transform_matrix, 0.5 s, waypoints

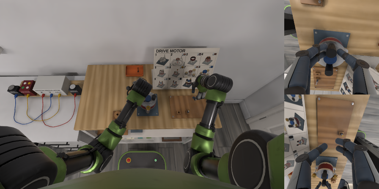R 477 -313 1042, 0 0 -100, -98 -22 0, 20, tips 0 -19 145, 12 18 146, -12 18 147. L 488 1 992, 0 0 -100, 100 2 0, 25, tips 0 23 145, 12 -19 147, -12 -20 147. Base. Head 0 62. Camera 97 -1 1756, 47 0 -88, 0 -100 0
right matrix: 0.216 -0.976 -0.003 0.477 -0.976 -0.216 0.000 -0.313 0.000 0.003 -1.000 1.042; gripper: 0.020; thumb: 0.000 -0.019 0.145; index: 0.012 0.018 0.146; middle: -0.012 0.018 0.147
left matrix: -0.022 1.000 -0.001 0.488 1.000 0.022 0.000 0.001 0.000 -0.001 -1.000 0.992; gripper: 0.025; thumb: 0.000 0.023 0.145; index: 0.012 -0.019 0.147; middle: -0.012 -0.020 0.147
base: 0.000 0.000 0.000
head: -0.001 1.082

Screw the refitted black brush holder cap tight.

right matrix: 0.216 -0.976 -0.004 0.477 -0.976 -0.216 0.000 -0.313 -0.001 0.003 -1.000 1.042; index: 0.012 0.017 0.146; middle: -0.012 0.019 0.147
left matrix: -0.026 1.000 -0.001 0.488 1.000 0.026 0.000 0.001 0.000 -0.001 -1.000 0.992; gripper: 0.019; thumb: 0.000 0.018 0.145; index: 0.012 -0.017 0.147; middle: -0.012 -0.017 0.147
